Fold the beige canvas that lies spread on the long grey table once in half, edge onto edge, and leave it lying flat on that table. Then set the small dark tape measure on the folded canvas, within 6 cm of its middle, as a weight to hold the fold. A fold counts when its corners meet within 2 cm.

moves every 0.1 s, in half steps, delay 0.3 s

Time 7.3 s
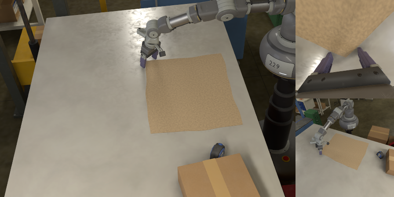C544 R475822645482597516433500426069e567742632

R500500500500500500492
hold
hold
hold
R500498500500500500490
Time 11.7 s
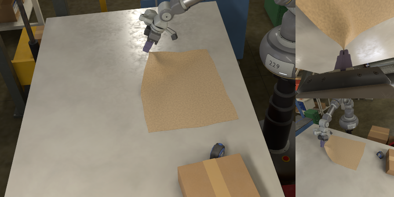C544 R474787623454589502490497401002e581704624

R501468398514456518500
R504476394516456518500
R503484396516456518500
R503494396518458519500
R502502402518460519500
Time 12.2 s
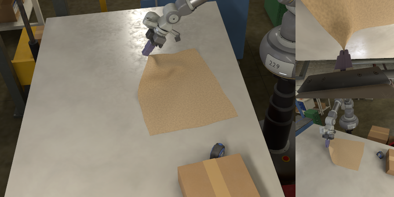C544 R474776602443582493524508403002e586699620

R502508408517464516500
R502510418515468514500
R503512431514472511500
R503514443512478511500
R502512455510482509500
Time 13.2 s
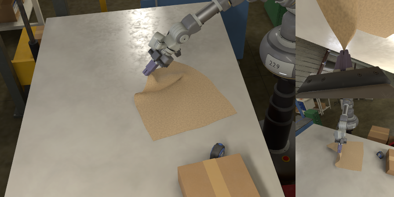C544 R475778569434573482559535427002e587705609

hold
R502498502
hold
hold
hold
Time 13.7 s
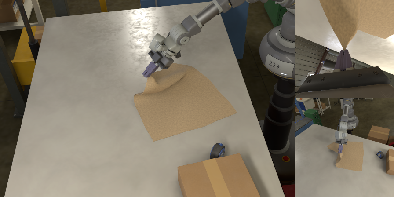C544 R475778568433572481560536428002e587705608

hold
hold
hold
hold
hold
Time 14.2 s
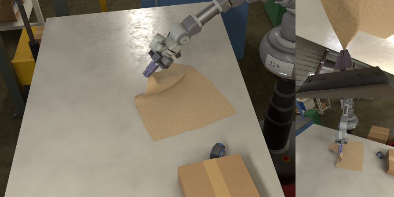C544 R475778568433572481560536428002e588705608

hold
hold
hold
R514500501503494503500
R528504504507488504500
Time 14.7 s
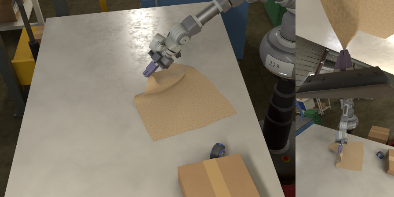C544 R475778568433572481560536428002e588705608

R547506509511482507500
R561510510512478509500
R576512509514472511500
R584518503518468512500
R584530491518466512500
R578540475518466512500
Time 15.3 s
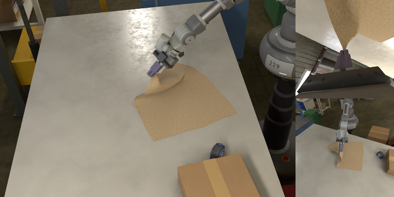C544 R481779569432570479564542435002e591699609

R568550462516468512500
R557550456516472512500
R549546458514476509500
R539538462512480509500
R529530470509484506500
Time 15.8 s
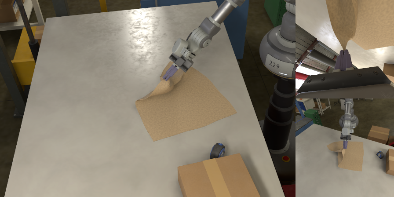C544 R497785567431567471572555457002e598692608

R523524479507488504500
R513516487503492503500
hold
hold
R502498500
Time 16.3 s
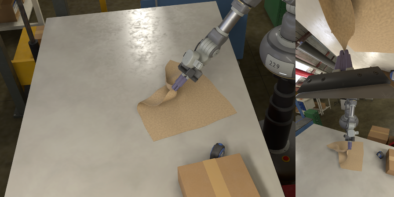C544 R504793560432565467573562471002e600695601

hold
hold
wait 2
R504506482503496503500
R508514465505492503500
R515526444509486506500
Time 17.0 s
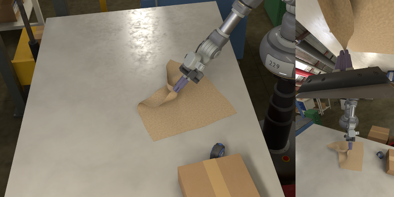C544 R506794558432565466573563473002e601695600

R518532432508484508500
R519532433508482508500
R519528437508484508500
R514522448507486506500
R511518459505488505500
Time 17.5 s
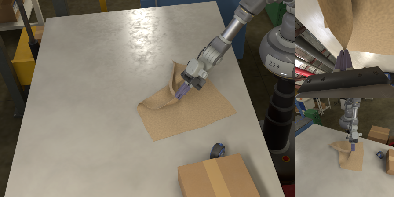C544 R508798550433564464573566481002e602699595

R508510475
hold
hold
hold
hold
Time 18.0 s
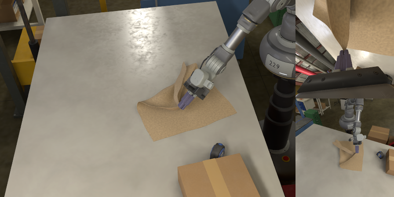C544 R510803541433564461572569490002e603705588

hold
hold
hold
hold
hold
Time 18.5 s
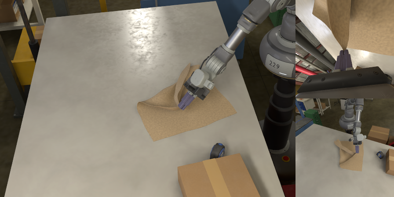C544 R510802540434563461572569490002e604705588

hold
R495496495503496503500
R490492490507490504500
R481488483510482509500
R476486480514476509500
R471484475516472512500
R468482470519468515500
R468482470519466515500
R468484468519466515500
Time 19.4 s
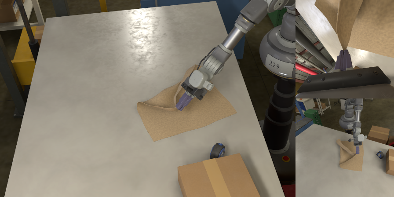C544 R508801538434563459569572499002e602706589

R465488465517470514500
R462494461517474514500
R462502459515480514500
R466506459514484511500
R473508465510486510500
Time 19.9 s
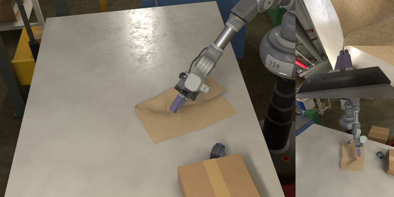C544 R500798531438563453558577526002e594709595

R480506473508490508500
R488504483
hold
hold
hold
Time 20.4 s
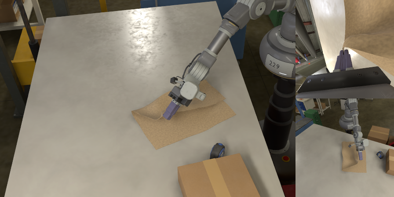C544 R494799523439563452549578539002e587718597

hold
hold
hold
hold
R512494501497498497500
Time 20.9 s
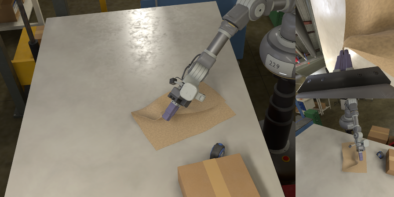C544 R494799523439563452549578540002e586720597

R524490503495498497500
R536486504491498494500
R542486503490496491500
R544490498490496490500
R541492489492496492500
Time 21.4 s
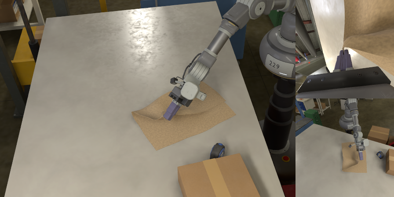C544 R496799523440562450549578538002e587718598

R537500480493498494500
R530506468
R520512468
R511512472
R506506481
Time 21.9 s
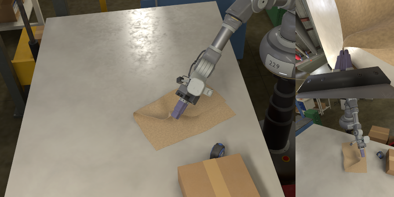C544 R504797521444562445553578534002e589712599

hold
hold
hold
hold
hold
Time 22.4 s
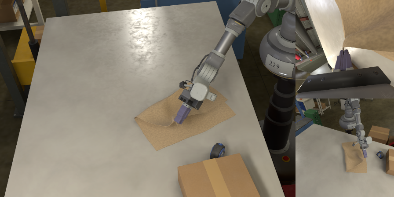C544 R506799517444562445553578534002e591714595

hold
hold
hold
hold
hold
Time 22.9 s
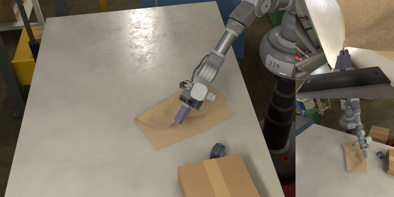C544 R506799517444562445553578534002e591714595

hold
hold
hold
R500500500
R491506496
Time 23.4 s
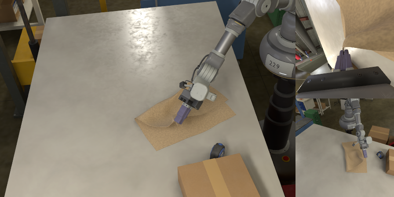C544 R506799517444562445553578534002e591714595

R481512492501498504500
R471518485
R465522482500498508500
R463524483499498506500
R460524487498498508500
R459524489498498508500
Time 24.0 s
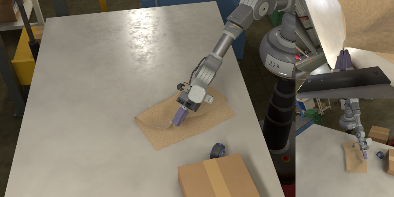C544 R503801515444562445552578535002e589717595

R461524491498498508500
R465520492
R470516495499498506500
hold
R492506500
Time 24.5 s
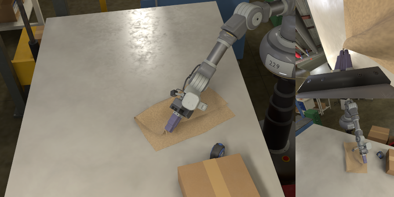C544 R495807512441559444547581535002e584729595

hold
hold
hold
hold
hold
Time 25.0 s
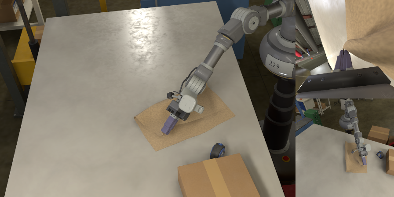C544 R492808512441557443546582535002e582736596

R495508495
R488518489
R481528485498502500500
R475532482
R477530484
R480526489
R487516495
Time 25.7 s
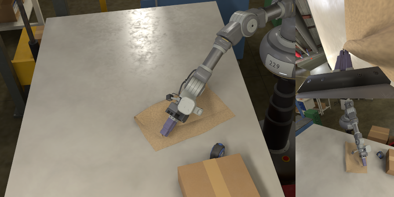C544 R491810511441558444546582535002e581741597

hold
hold
hold
hold
R500498500500500500528
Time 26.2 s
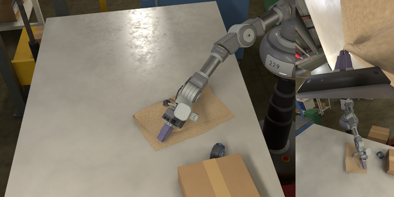C544 R487815508440557443546582534002e580755596

R500496500
R500494500
R502494500
R502494500
hold
R510492492
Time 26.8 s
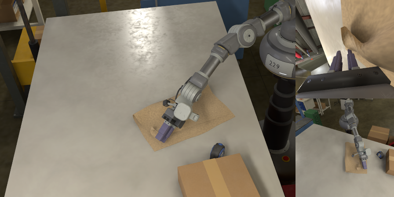C544 R487815508440557444546582534030e580755596

R523488481
R542482467
R557474458500502498510
R572458455497506493500
R583438461496512489527
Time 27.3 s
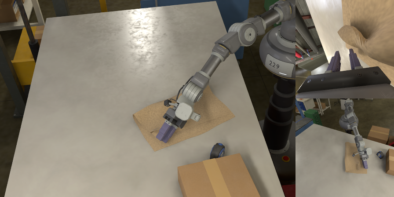C544 R489814506440557443546582534030e581752596

R589418477494520482500
R590408492493526476527
R581414504493530470500
R572432508491532467509
R563450510491532467500
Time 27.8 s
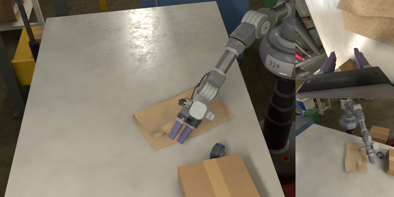C544 R502805499441559445552580530057e590734586

R557460509491532469508
R551466512492530472500
R545472510494526474505
R539478509495522476500
R534480506494518480503
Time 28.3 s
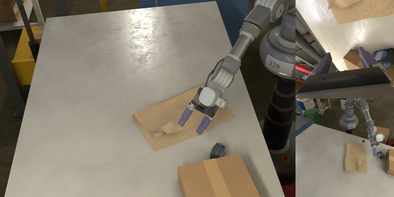C544 R518791500443568454573567509086e601714584

R527484506495514485500
R519488504496510489500
R512492503
R506496501499504496500
hold
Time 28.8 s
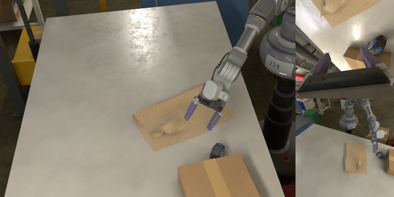C544 R525786502447574459583556495094e604707585

hold
hold
R485502511503496503500
R468506523506492508500
R446510541509488512500
R431514552511484515500
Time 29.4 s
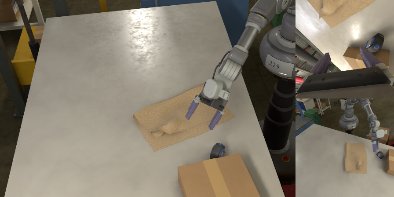C544 R526786502448575459584554492094e605706586

R415518565514482520500
R405522573515478522500
R401526576517476524500
R401530576517478522500
R408532569514480520500
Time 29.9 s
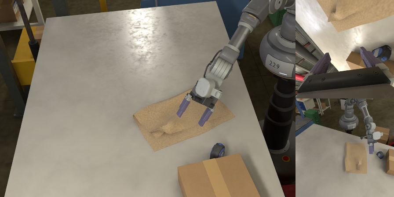C544 R515788510446574460580560503094e599708590

R420534562512482517500
R433532552511486515500
R443526544509488514500
R458522533506490512500
R466516525504492509500
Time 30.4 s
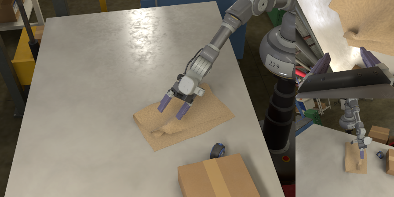C544 R496794524441570459568570522094e587715599

R480510516
hold
hold
hold
hold
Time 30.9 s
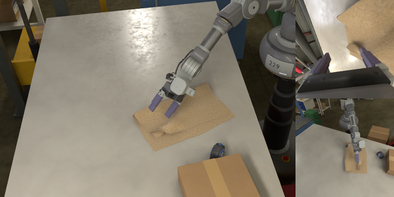C544 R487799531439567458561574530094e582721603

hold
Re502504500
R502498500e503508503
Re505512505
R500496500e504516509
Re504520511
Re503524513
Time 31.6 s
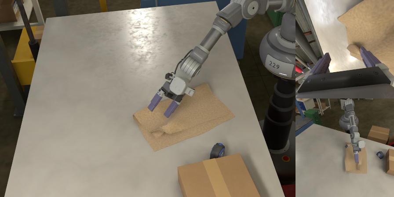C544 R486799531438567458560574530094e582722604

Re503526513
Re505526513
Re505528513
Re506530512
Re506532512
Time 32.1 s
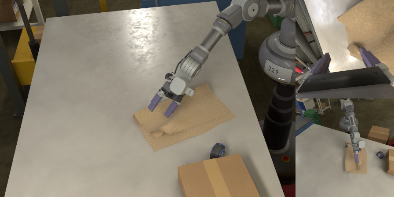C544 R486799531438567458560574530094e582726606

R502500500e504530511
Re504526509
hold
Re501516504
hold
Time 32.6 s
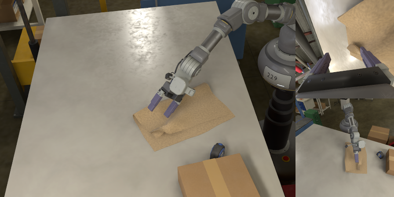C544 R486799531438567458560574530094e584732608

R500502500
hold
hold
R500500498496504499496
R499500496491508496490
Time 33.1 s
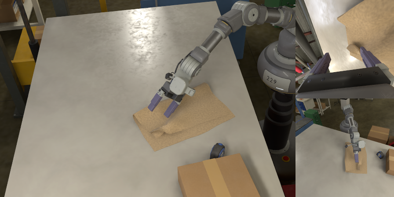C544 R486799532438567458560574530094e584735609

R499500494483516494500
R497502493479520491482
R498502491474524490500
R498502489470528489491
R499502487466530488500
R497502487466532488492
